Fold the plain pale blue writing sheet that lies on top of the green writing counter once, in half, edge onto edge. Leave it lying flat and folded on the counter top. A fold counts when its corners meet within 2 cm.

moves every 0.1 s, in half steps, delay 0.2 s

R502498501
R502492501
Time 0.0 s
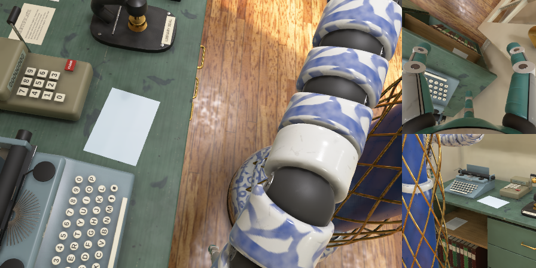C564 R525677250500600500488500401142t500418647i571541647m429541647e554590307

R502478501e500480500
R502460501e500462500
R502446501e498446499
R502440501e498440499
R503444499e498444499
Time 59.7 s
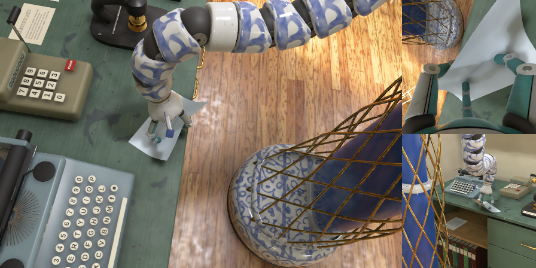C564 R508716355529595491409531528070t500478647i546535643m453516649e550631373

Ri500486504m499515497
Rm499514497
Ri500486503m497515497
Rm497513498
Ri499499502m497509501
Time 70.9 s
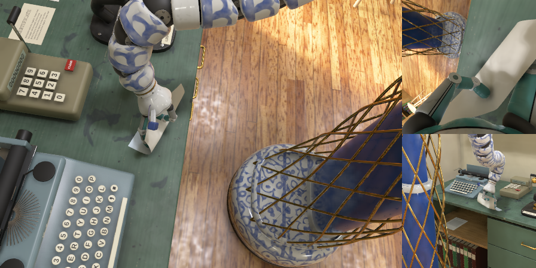C564 R506713355545587480420549536115t500527600i573542642m426543642e533623382

Ri505503498m496502498
Rm496502499
Rt500500501i504502499m496502499
Ri504502499m497502499
Rt500501503i504502499m496503498
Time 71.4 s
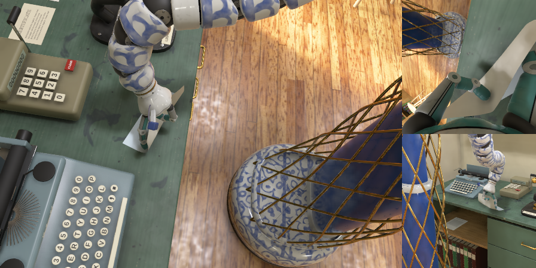C564 R506713355545587480420549536127t500527598i580546640m418547639e533623382

Rt500501504i504503498m496502498
Ri504502497
Ri502502498
hold
Ri494497505m507496505
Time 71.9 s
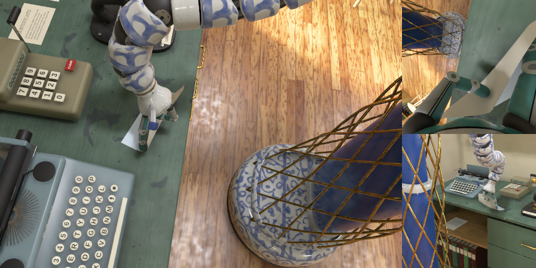C564 R506713355545587480420549536136t500528602i586549637m413550637e533623382

Rt500500502i494496505
Rt500501504
Rt500501505
hold
Rt500500502
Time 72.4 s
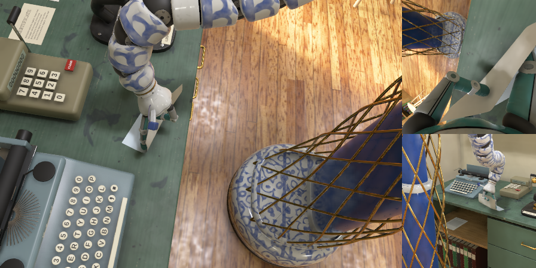C564 R506713355545587480420549536127t500529605i581547641m419546641e533623382

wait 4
R498500499500502500500t500500499
R495502501500504500500
R489502503500510500500
R484502504501516503500
R474500506501524503500
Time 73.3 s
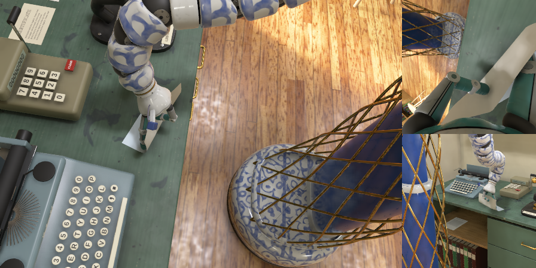C564 R505714355544587479421549537127t500529607i581546642m420546642e532622383

R467500509502530504500
R465498512502532504500
R463498516502534504500t500500499
R463498516501536503500
R464500519501536503500
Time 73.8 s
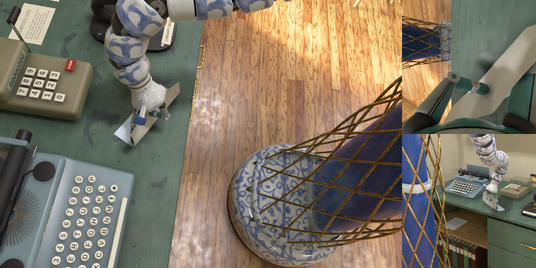C564 R499714357538588473429547552127t500529607i581546642m420546642e530622388

R464500519501536503500
R465500521501536503500
R465498521501536503500
R467498522501536503500
R467498525502536501500t500500499
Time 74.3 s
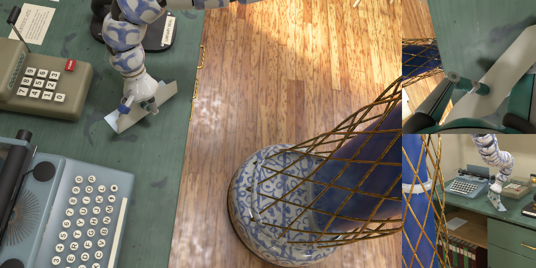C564 R491714361530589465443546568127t500529606i581546642m420546642e530622394

R469498526502536501500
R468498528502536501500
R469500531502536501500
R468500532502536501500
R469500533502534501500
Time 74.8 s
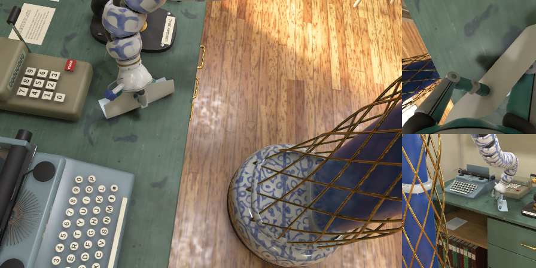C564 R485714367520589460462545581127t500529605i581546642m420546642e531623400

R472498533501534503500
R477498533501530503500
R482500527502524501500
R489500519500518500500
R494500510500512500500
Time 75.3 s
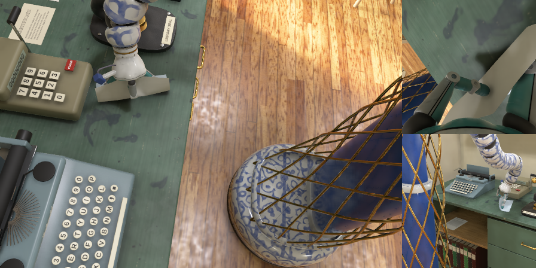C564 R478714373510590457480544587127t500529605i581546642m420546642e533625405

hold
hold
hold
R499500506500506500500
R496500516500510500500
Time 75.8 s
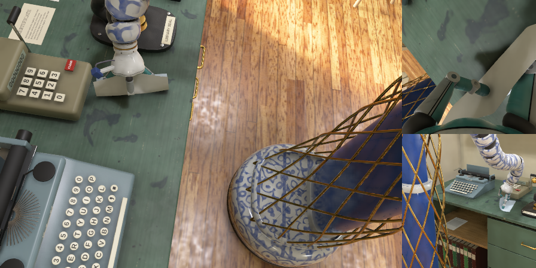C564 R477714375508590457484544588127t500529605i581546642m420546642e533625406

R491500527500516500500
R487500534502520501500
R487498539502522501500
R487498543502522501500
R490498545502520501500
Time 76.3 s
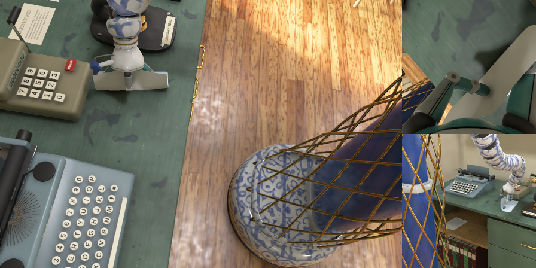C564 R475714379504590456492544590127t500529605i581546642m420546642e534626408

R491498548502518501500
R492498546502516501500
R493498544502514501500
R493498544500512500500
R496498544500510500500
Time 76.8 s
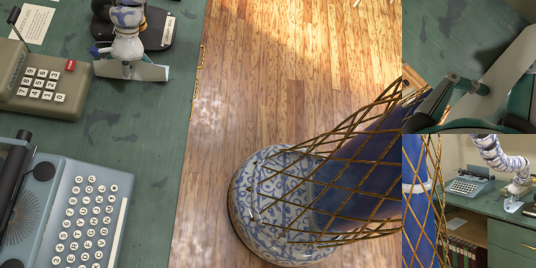C564 R473714389498590457504543590127t500529605i581546642m420546642e537627414

R499498546503508499500
R503498543504506500500
R505498540504506500500
R505498535504504500500
R504498530505504499500
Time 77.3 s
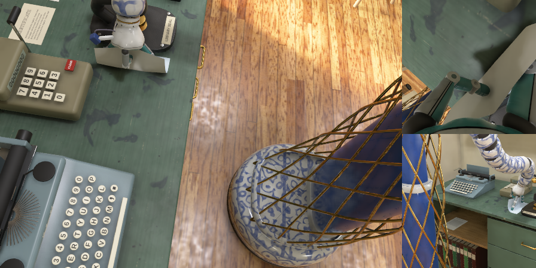C564 R473714398496591459510542590127t500529605i581546642m420546642e538627419

R503498523
hold
hold
hold
hold
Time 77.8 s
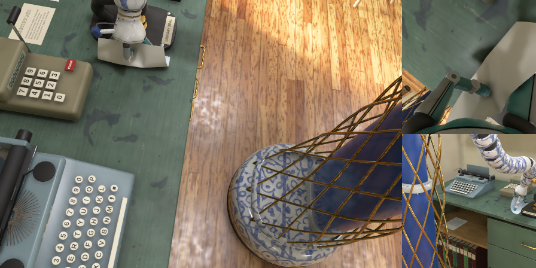C564 R473714403496592461511540591127t500529605i581546642m420546642e538627420

hold
Ri511507491m489507491
Ri513508490m488507490
Ri512507490m488507490
Ri509505491m491505491
hold
Rt500500501m496502496
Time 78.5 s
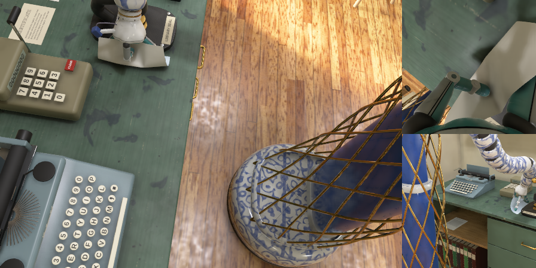C564 R473714403496592461511539591142t500529605i593554632m407554631e538627420

Rt500500502i505503495
hold
Ri505503494
Rt500500499i505503494
hold
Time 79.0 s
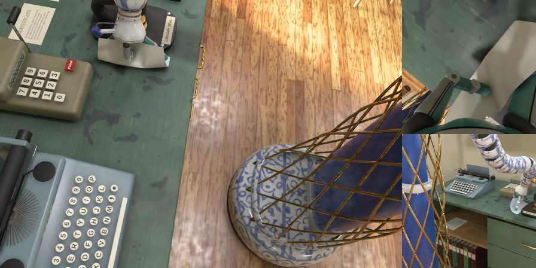C564 R473714403496592461511539591142t500529607i597556628m403556627e538627420

hold
R502500501502500501500t500500499
R502504504504500500500
R501508505507500500500
R500510507507500500500
R500510507509500500500
R502510508509500500500
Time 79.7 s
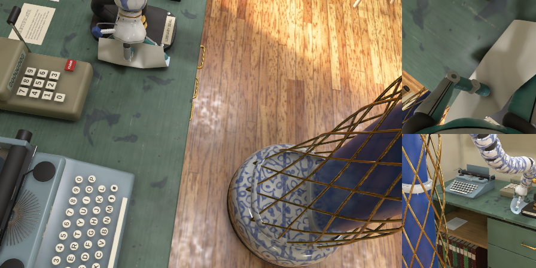C564 R473715404496593463512537592142t500529605i599557626m403556627e538628420

R501508505507500500500
hold
R502502501t500500499
hold
hold
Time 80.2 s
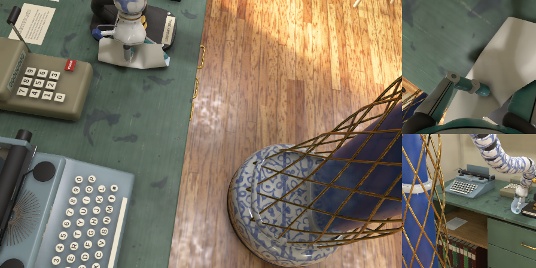C564 R473717405496594467512533594142t500529605i599557625m403556627e538628419

hold
hold
Rt500494512
hold
Rt500494510
hold
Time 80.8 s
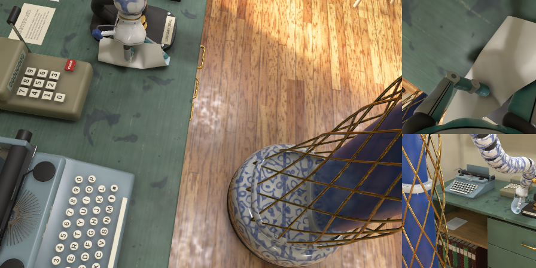C564 R473717406496594467512533594142t500526611i599557625m403556627e538628419

Rt500499502
hold
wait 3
R502500497508500498500
R502502497517500498500
R500502496525498496500
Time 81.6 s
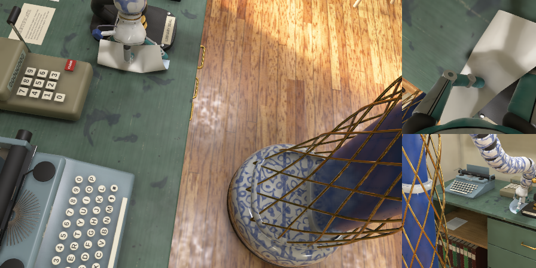C564 R473717406496594467512533594142t500522618i599557625m403556627e538628419

R502504497532500497500
R502504497537500496500
R501504498539500497500
R500502500540500495500
R500502500539500497500
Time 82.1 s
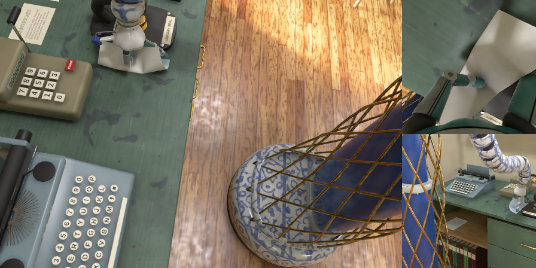C564 R474719406499599485512515598142t500522618i599557625m403556627e537628408

R500502500541500496500
R500502500541500496500
R500502500541500496500
R502502504540500495500
R504504509540498495500
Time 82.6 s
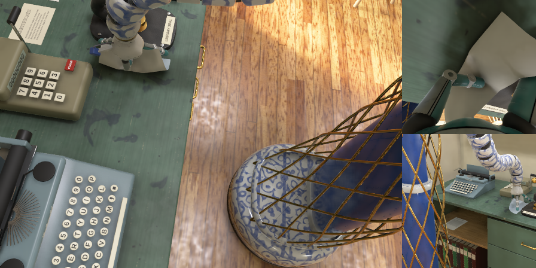C564 R473720407502599511512489599142t500522618i599557625m403556627e534627396

R504504514539498497500
R505506519537498496500
R504506521532500497500
R501504519524500498500
R505506515517500498500
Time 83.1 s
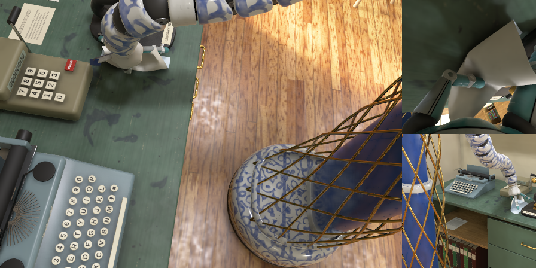C564 R474721410505593536511464593142t500522618i599557625m403556627e529624386

hold
hold
hold
hold
hold
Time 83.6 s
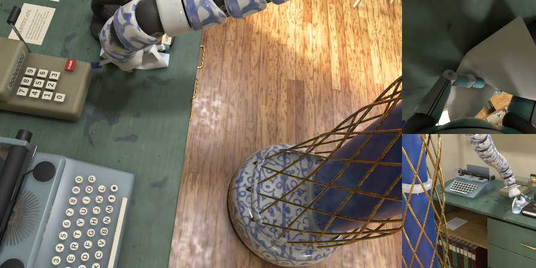C564 R474722413506589544510455589142t500522618i599557625m403556627e527623383

hold
R501494498495500501500
R499490497487500502500
R501486498480500502500
R504484498473500503500
R503484495468500503500
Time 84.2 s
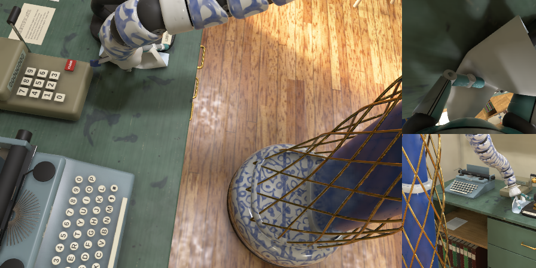C564 R474721413505591541511458590142t500522618i599557625m403556627e528624384

R503486495468500504500
R500486496468500504500
R504490498470500504500
R502492497476500502500
R502496497483500502500
